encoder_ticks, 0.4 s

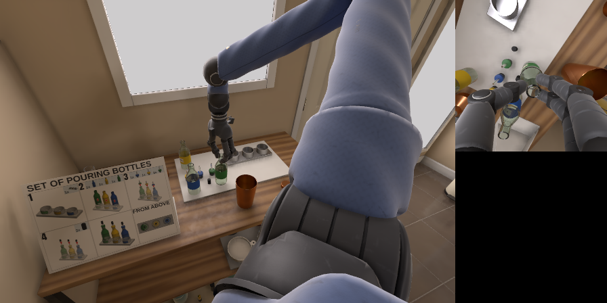R joints -5 120 -14 122 -59 15 -47, 497 -636 177, -1 0 -100, -99 17 1, 14, tips 0 -18 176, 15 18 178, -15 19 178. Torso joints 752. Base. Head -57 36. Camera 102 -84 703, 44 -67 -59, -84 -54 0
1992,3410,1889,3432,1380,2223,1515,14,0,-18,176,15,18,178,-15,19,178,752,0,0,2048,1400,2458

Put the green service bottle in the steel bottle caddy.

2056,3440,1825,3392,1376,2275,1428,0,0,-9,173,15,10,176,-15,11,175,753,0,0,2048,1401,2458
